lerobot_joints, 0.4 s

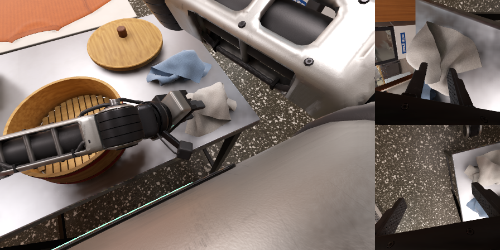R joints 87 -24 60 128 73 114 72, 269 -372 1014, 0 0 -100, 0 100 0, 110. L joints 58 19 -93 119 27 -49 113, 311 -144 826, 25 -75 -62, 8 65 -76, 34. Torso joints 351. Base. Head -25 62. Camera 98 -27 1205, 43 -20 -88, -42 -91 0
{"right_j1.pos": 87.0, "right_j2.pos": -23.7, "right_j3.pos": 59.7, "right_j4.pos": 128.5, "right_j5.pos": 73.2, "right_j6.pos": 114.2, "right_j7.pos": 72.3, "right_grip.pos": 100, "left_j1.pos": 58.1, "left_j2.pos": 18.6, "left_j3.pos": -93.3, "left_j4.pos": 118.8, "left_j5.pos": 27.0, "left_j6.pos": -48.6, "left_j7.pos": 113.4, "left_grip.pos": 31, "t1.pos": 350.9, "forward.pos": 0.0, "left.pos": 0.0, "turn_left.pos": 0.0, "pan.pos": -24.9, "tilt.pos": 62.0}

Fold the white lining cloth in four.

{"right_j1.pos": 87.0, "right_j2.pos": -23.7, "right_j3.pos": 59.7, "right_j4.pos": 128.5, "right_j5.pos": 73.2, "right_j6.pos": 114.2, "right_j7.pos": 72.3, "right_grip.pos": 100, "left_j1.pos": 58.0, "left_j2.pos": 18.5, "left_j3.pos": -93.2, "left_j4.pos": 118.7, "left_j5.pos": 26.9, "left_j6.pos": -48.7, "left_j7.pos": 113.5, "left_grip.pos": 20, "t1.pos": 350.9, "forward.pos": -0.3, "left.pos": 0.0, "turn_left.pos": 0.0, "pan.pos": -24.9, "tilt.pos": 62.0}
